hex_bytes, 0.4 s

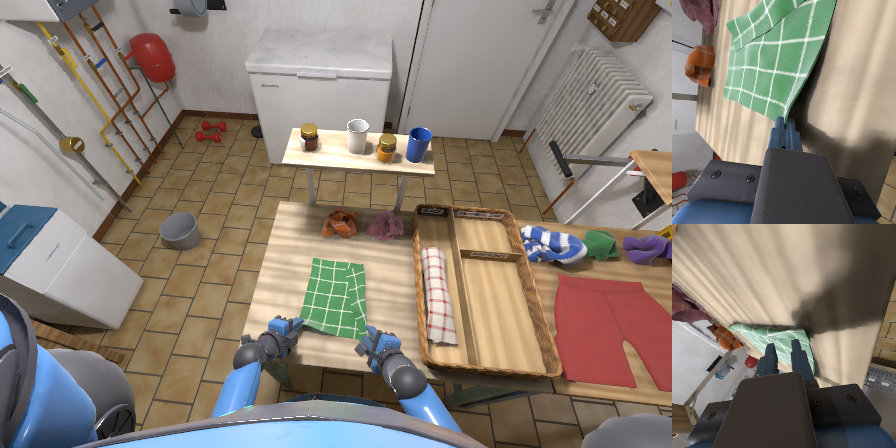R 96 869 234, -28 70 66, -31 58 -75, 22. L -116 891 274, 37 71 60, -7 67 -74, 2. Base. Head 6 54. Camera 918, 0 81 58, 100 0 0

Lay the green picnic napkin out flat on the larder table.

88675770B727818620C41800800800800800800FFF800800800800800
